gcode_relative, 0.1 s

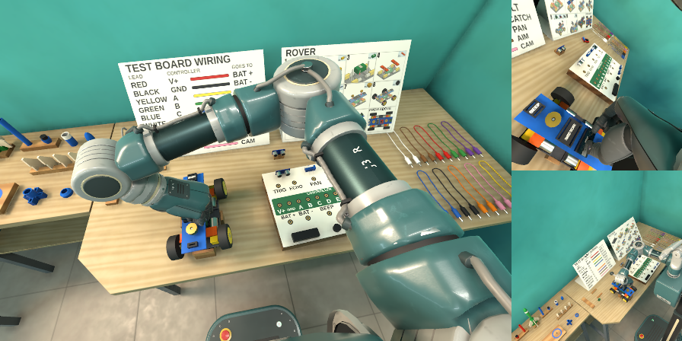R 362 84 895, -1 8 -100, 1 -100 -8, 7, tips 16 28 125, 16 56 123, 6 44 74, -10 41 66, -22 39 59. Base. Head -10 54. Camera 124 -15 1363, 57 -9 -81, -17 -99 0

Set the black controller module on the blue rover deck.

G91 G1 X0.1 Y0.1 Z0.6 A0.0 B0.0 C0.0 S21.4
M100 (thumb) 0.3 7.9 -0.5
